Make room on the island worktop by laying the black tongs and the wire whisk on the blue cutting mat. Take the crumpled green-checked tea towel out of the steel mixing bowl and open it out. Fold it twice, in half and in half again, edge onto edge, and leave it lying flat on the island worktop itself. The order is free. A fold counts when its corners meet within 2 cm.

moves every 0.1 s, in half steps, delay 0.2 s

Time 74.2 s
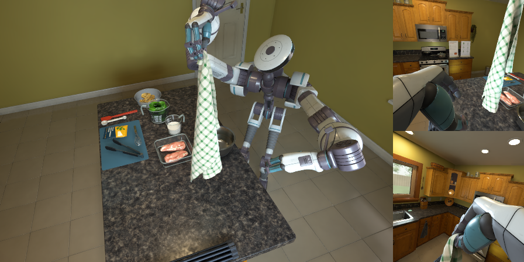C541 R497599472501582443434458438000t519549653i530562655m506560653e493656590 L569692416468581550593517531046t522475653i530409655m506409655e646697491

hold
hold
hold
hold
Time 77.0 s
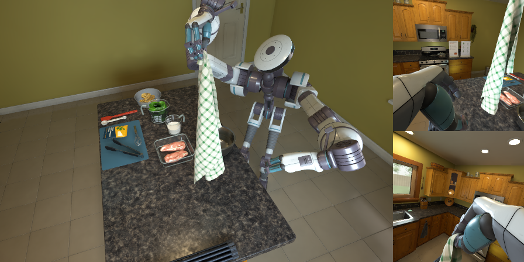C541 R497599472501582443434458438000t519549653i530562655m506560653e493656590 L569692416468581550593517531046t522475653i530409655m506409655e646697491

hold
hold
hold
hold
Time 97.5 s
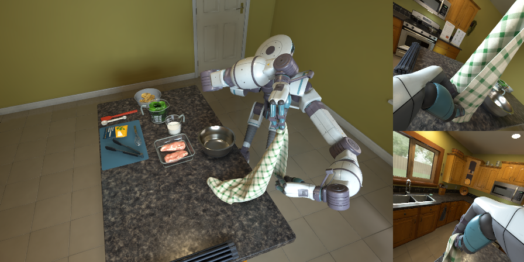C541 R575662445504588453438465429000t519549653i530562655m506560653e512676559 L591745442475547585596500529000t522453654i531436655m506439655e690750492

hold
Lm503509495
hold
hold
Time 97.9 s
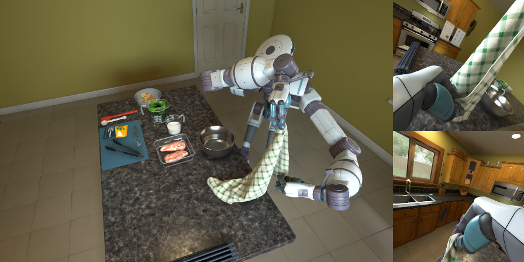C541 R575662445504588453438465429000t519549653i530562655m506560653e512676559 L591745442475547585596499529000t521452654i529437655m504443653e690750492

Lm500510494
hold
hold
hold
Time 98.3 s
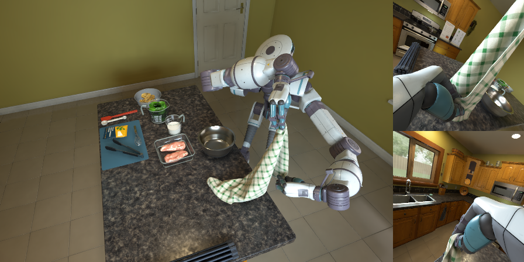C541 R575662445504588453438465429000t519549653i530562655m506560653e512676559 L591745442475547585596499529000t521452654i529437655m504442653e690750492

hold
hold
hold
hold
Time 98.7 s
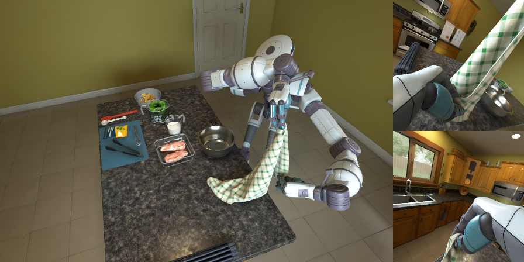C541 R575662445504588453438465429000t519549653i530562655m506560653e512676559 L591745442475547585596500529000t521451654i529437655m504443653e690750492

hold
hold
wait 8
R502494510 L506484492492500502500
R506488522 L514466482484498502500
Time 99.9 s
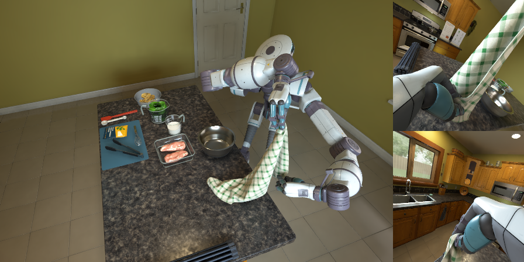C541 R575662445504588453438465429000t519549653i530562655m506560653e512676559 L591745442475547585596500529000t521451654i529437655m504443653e690750492

R508480532498498502500 L524442474476496502500
R510476538498496502500 L528430466470494502500
R510474542498496502500e486482518 L532420460466494502500e510440494
R510472546498496504500 L534418456464494502500e508436494
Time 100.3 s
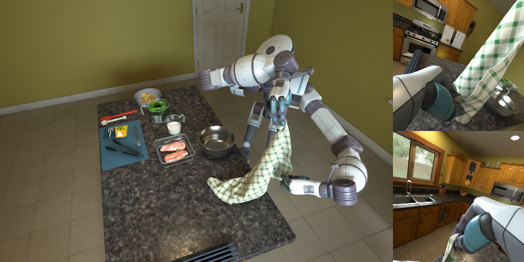C541 R577658451504588452440464429000t519549653i530562655m506560653e511674560 L595734435471561574595507531000t521451654i529437655m504443653e691743491

R512472550496496504500 L536414458462494502500e508438496
R514472554496496502500 L536412460462494502500e504442498
R514472554498496502500 L534410466462494502500e508440500
R512474554498496504500 L530412470462492502500
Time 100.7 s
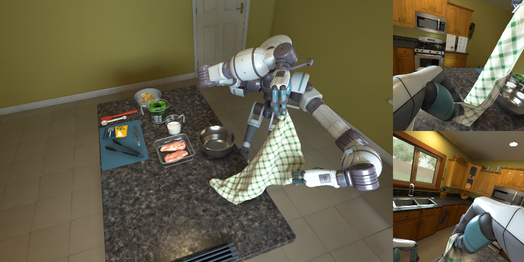C541 R580652462504586449443460428000t519549653i530562654m506560653e507671565 L603716425468578554593517532000t521451654i529437655m504443653e692730490

R514482554498496504500 L530412476462492502500
R516484556498496504500 L530410480462492502500
R516488558500498504500 L528410486464490504500
R516492558500500504500e494478520 L524412494468488504500e528462512
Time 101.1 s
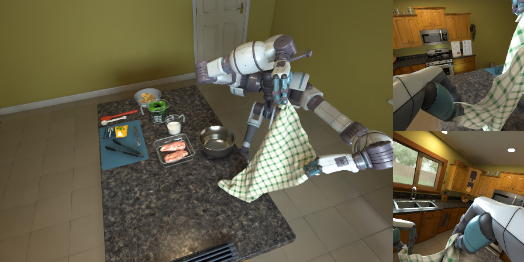C541 R582648472503585448445457428000t519549653i530562654m506560653e505668568 L608701420464588533592526531000t521451654i529437655m504443652e695720491

R518496558500502506500 L524412500468488504500e532462512
R518498560500502508500 L522412506468488502500
R516500558500502506500 L520414510470488502500
R516504556500502506500 L518414512470488504500
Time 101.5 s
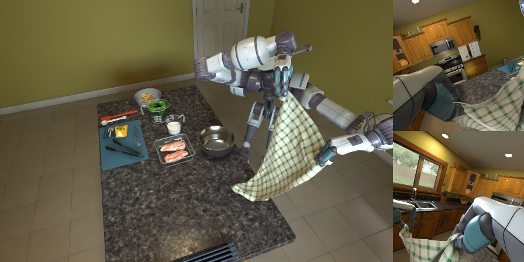C541 R586647484499585447447454429000t519549653i530561654m506560653e504664572 L613682418461592509588535531000t520451654i529437655m504443652e701712494

R514506554500502506500 L518414512470490504500
R516506554500502506500e502480514 L518414512470490502500e524470514
R514504550502502506500e502480514 L516414512470488502500
R514504544502502504500e504484510 L516420514472490504500
